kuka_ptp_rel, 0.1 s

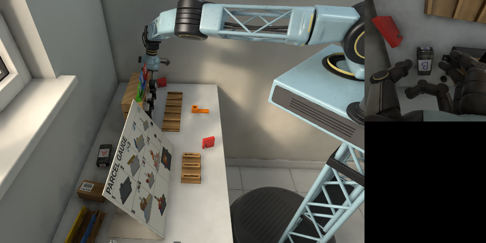R joints -34 90 -57 59 -97 -65 14, 907 187 70, 3 18 -98, -77 63 9, 65, tips 0 -44 176, 30 67 179, 0 44 178, -30 -25 119. Torso joints 731. Base. Camera -110 814 840, 57 -48 -67, -65 -76 0

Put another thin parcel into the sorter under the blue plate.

PTP_REL {A1 0.13, A2 0.26, A3 0.05, A4 -0.39, A5 0.02, A6 0.10, A7 0.17}
GRIP(65.0)
